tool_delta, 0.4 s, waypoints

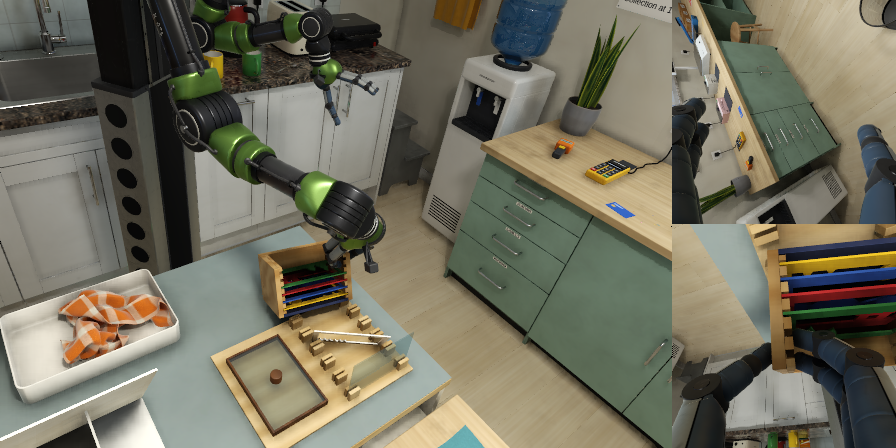R 93 656 750, -18 91 38, -90 0 -43, 10, tips 0 -14 145, 12 13 146, -12 13 146. L 115 541 1265, 75 61 -27, -57 79 20, 126, tips 0 75 145, 12 -74 147, -12 -74 147. Base. Camera 779, 7 60 79, 99 -12 0

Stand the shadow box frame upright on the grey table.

R478499504499519500490t500521490i500485493m500484493 L500500500i500500500m500500500 B500500500
